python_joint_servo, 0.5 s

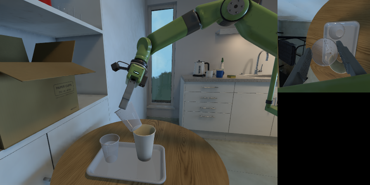R joints 3 50 65 17 63 125, 592 81 987, 28 44 -85, 36 -87 -33, 62. Camera 439 469 1130, 23 -95 -22, -97 -23 -3
arm.servo_j([0.044, 0.865, 1.127, 0.293, 1.106, 2.175])
arm.gripper.move(0.062)

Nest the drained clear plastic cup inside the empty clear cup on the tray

arm.servo_j([0.048, 0.891, 1.102, 0.371, 1.057, 2.040])
arm.gripper.move(0.061)
